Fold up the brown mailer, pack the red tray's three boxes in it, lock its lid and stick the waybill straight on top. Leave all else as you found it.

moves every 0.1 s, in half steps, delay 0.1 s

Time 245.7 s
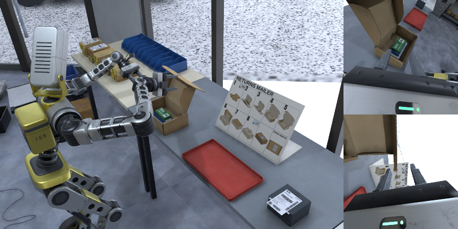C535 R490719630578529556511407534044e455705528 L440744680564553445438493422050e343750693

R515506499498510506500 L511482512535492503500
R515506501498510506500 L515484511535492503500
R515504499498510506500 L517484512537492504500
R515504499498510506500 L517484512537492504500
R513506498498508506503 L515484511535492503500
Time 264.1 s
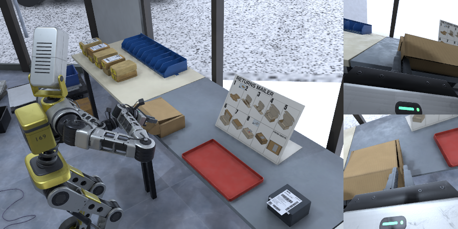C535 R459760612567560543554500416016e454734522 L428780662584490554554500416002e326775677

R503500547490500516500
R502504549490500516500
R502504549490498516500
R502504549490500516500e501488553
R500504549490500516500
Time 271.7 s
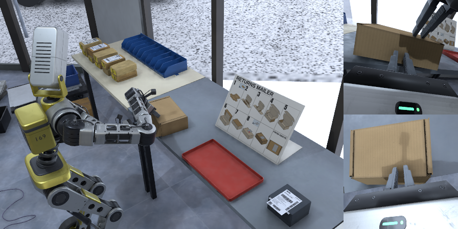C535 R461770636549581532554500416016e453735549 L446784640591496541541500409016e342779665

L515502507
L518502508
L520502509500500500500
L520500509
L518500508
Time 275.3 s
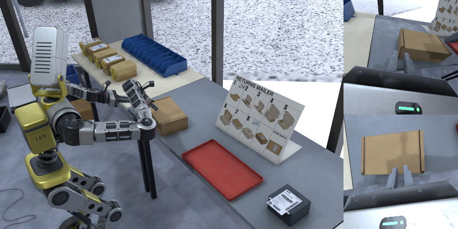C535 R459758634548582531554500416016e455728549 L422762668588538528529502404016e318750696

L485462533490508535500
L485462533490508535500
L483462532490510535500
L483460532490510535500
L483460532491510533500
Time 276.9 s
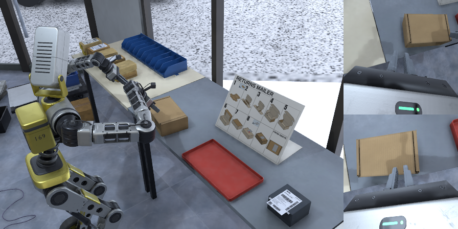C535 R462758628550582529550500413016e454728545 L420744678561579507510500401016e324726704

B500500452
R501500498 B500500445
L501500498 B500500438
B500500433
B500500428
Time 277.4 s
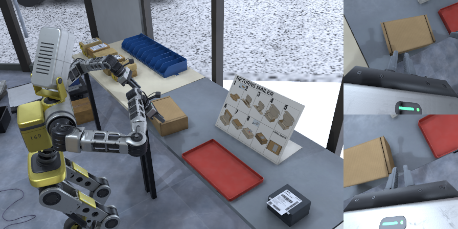C535 R470758603554582519532500405016e446728525 L439744660561579494490500400016e349726705

R501500498 B500500424
B500500421
B500500419
B500500417
B500500417
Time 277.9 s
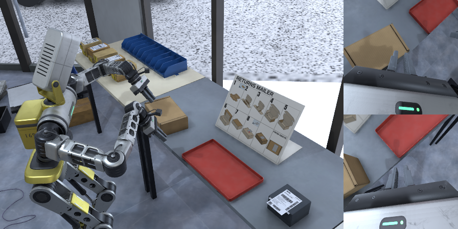C535 R472758564557582502503500400016e427728497 L459744628557579477462500408016e385726697

B500500419
B500500422
B500500425
B500500428
B500500433
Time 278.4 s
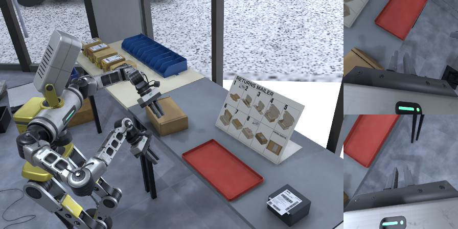C535 R462758523555582484471501404016e395728472 L470744588547579460434500424016e425726675

B500500440
B500500447
R501500503 B500500454
B500500462
B500500470
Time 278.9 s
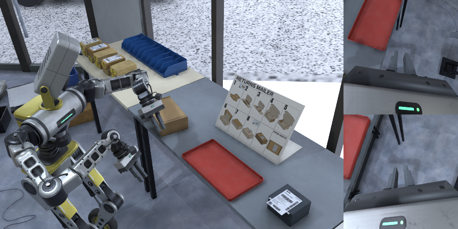C535 R451758503551582474454501411016e377728465 L470744565539579452422501437016e440726660

L501500503 B500500479
B500500489
R501500503 L501500503 B502500497
B508500500
B518500500
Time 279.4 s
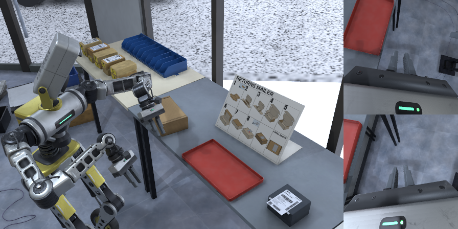C535 R447758497550582471450500414016e370728463 L470744558537579450419501442016e445726653

B528500500
B538500500
B546500500
B554500499
B559500499
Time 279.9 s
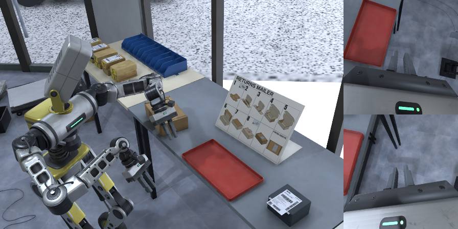C535 R464758488550582471450500414016e384728455 L486744549536579450419501442016e459726645

B564500500
L500500500 B567500500
B569500500
B568500500
B567500500
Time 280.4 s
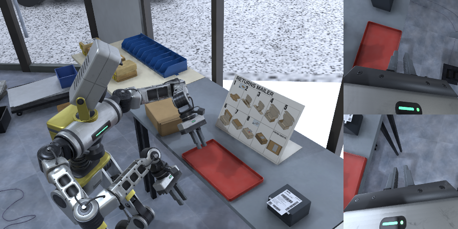C535 R494758470550582471450500414016e414728437 L517744531536579450419500442016e490726628

B564500499
B559500499
B553500500
B546500500
B538500500
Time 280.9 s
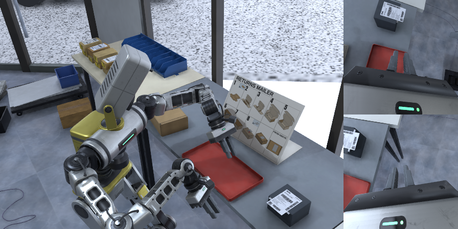C535 R522758453550582471449500414016e443728421 L545744514536579450419500442016e519726611

B529500500
B520500500
B510500500
hold
hold
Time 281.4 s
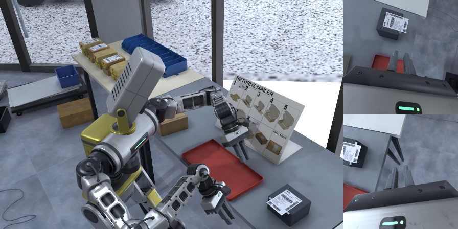C535 R532758447550582471449500414016e455728413 L555744508536579450419500442016e531726604

hold
hold
hold
R502500501
R506504502500496500500
R515508507500488500500
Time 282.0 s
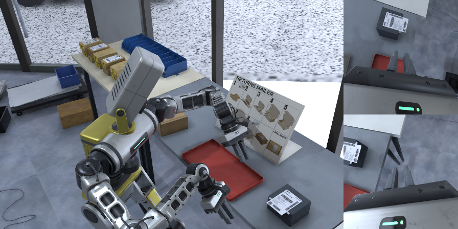C535 R532758448550582471450500414016e455728414 L555744509536579450419500442016e531726604

R524512510499480497500
R533516515497474497500
R540520518495468496500
R548524520494462494500e503506503
R552524522493456489500
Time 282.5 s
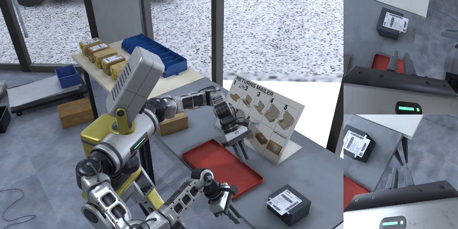C535 R541762451557580481471499404016e456730414 L555744509536579450419500442016e531726604

R556524523490452486500
R559524524487450483500
R561524525482446479500e504510506
R560522522479444474500
R556518521474444470500
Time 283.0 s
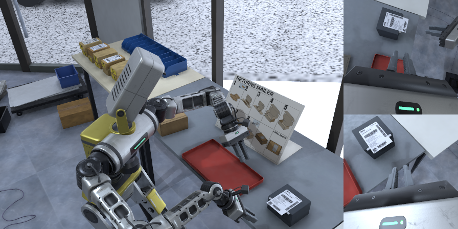C535 R558770458574567505520484403016e457734416 L555744509536579450419500442016e531726604

R552518520470444464500
R549514519467446461500
R542512514463450458500
R534508512462452456500e501518509
R524506510461456453500
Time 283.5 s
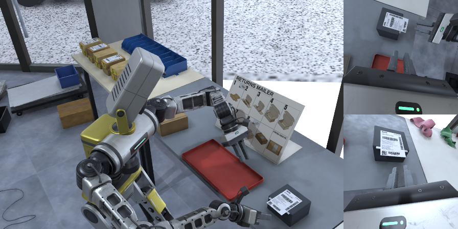C535 R569773462585546524548449429016e458736418 L555744509536579450419500442016e531726604

R516504510462460451500
R509502510461464453500
R504500506461470453500e501518509
R498500506465474454500
R494498504468478458500
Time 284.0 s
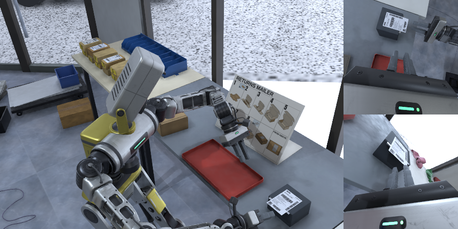C535 R573774465589519542534411470016e458741420 L555744509536579450419500442016e531726604

R490500505470480463500e502512507
R489500502475484466500
R491498501480488470500e503506505
R491498501484492478500
R494498500489494484500
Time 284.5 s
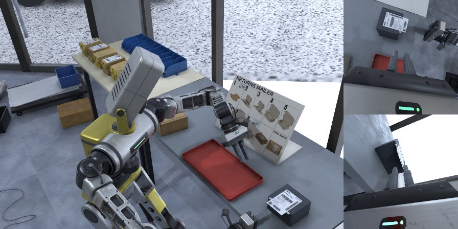C535 R570774465585503553506400496016e459744422 L555744509536579450419500442016e531726604

R496500501495496490500
hold
R500500500500500500500
hold
hold
hold
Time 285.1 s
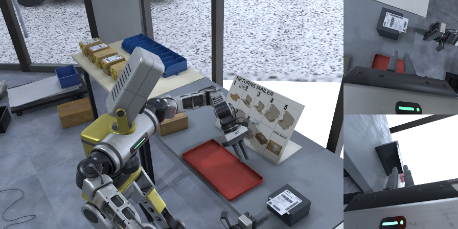C535 R569774466584500555500400500016e459745422 L555744509536579450419500442016e531726604

hold
R499500502
R497500501
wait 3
R514500509500500500505
R529498520500500500504
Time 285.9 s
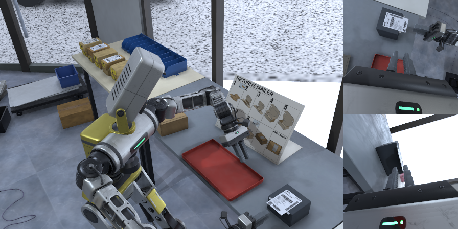C535 R569774466584500555500400500016e458745422 L555744509536579450419500442016e531726604

R535498527
R534498524
R533498522
R531498521
R521500513
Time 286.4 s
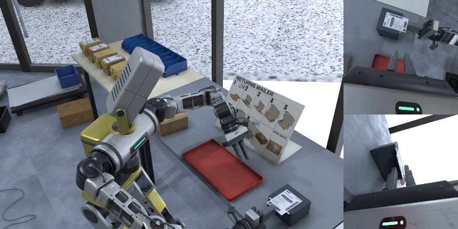C535 R577773471584500555500400500020e466745431 L555744509536579450419501442016e531726604

R507500504500500500505
hold
hold
R500500500500500500497
hold
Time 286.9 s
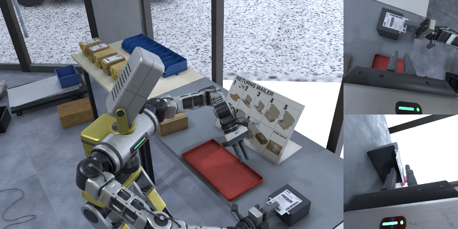C535 R580773473583500555500400500025e468745434 L555744509536579450419500442016e531726604

hold
R500500500500500500478
hold
hold
hold
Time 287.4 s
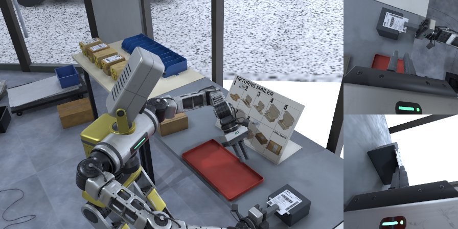C535 R580773473583500555500400500000e468745434 L555744509536579450419500442016e531726604

hold
hold
R500496500497500503500
R501494498496500507500
R501492498495500509500
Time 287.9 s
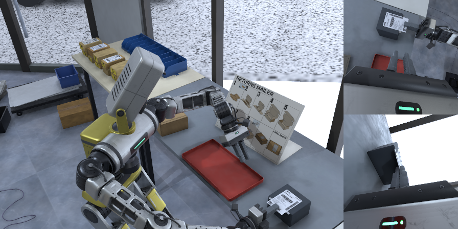C535 R580772473583502555501400501000e468744434 L555744509536579450419500442016e531726604

R500494500495502509500
R500494500496500505500
R501498498
hold
hold
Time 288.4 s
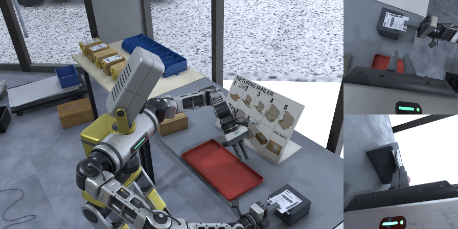C535 R580771473583507555506400504000e469740432 L555744509536579450419500442016e531726604

R502494501496500507500
R502488501492500512500
R504482501491500514500
R501486503490500516500
R501484504491500514500
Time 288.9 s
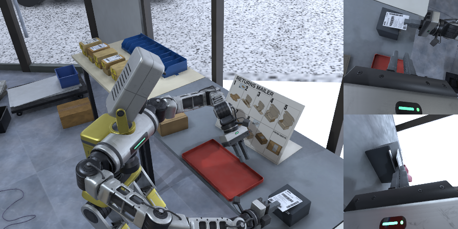C535 R581769473582517554515402509000e469734430 L555744509536579450419500442016e531726604

R501484503492500512500
R502484501493500508500
R501486498496500505500
R499492497499500504500
hold
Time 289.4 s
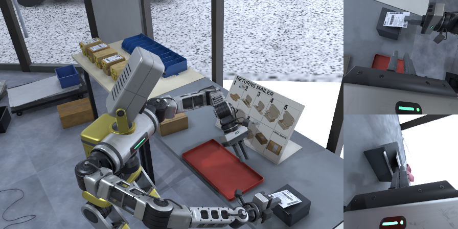C535 R581765473580527553523404515000e471723430 L555744509536579450419500442016e531726604

hold
hold
R489470494504500493500
R477442486509502486500e466496457
R472444484507510485500 Le500500500
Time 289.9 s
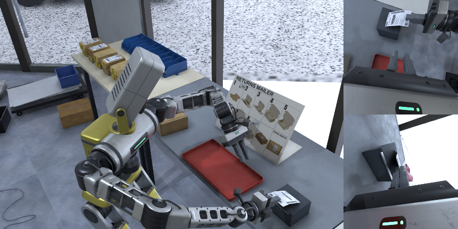C535 R579760472581524553520403513000e470722428 L555744509536579450419500442016e531726604

R474464495506516487500
R477484501503522491500
R479486499500528494500
R478492497499532496500e459628522
R477492492500534494500
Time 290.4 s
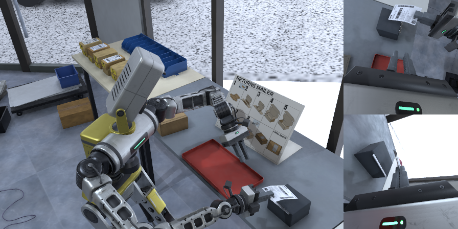C535 R572753472592515537514401507000e458740419 L555744509536579450419500442016e531726604

R477492492501536492500
R476494496501536492500
R473494497500536494500
R472494501502536494500
R471496505503536492500
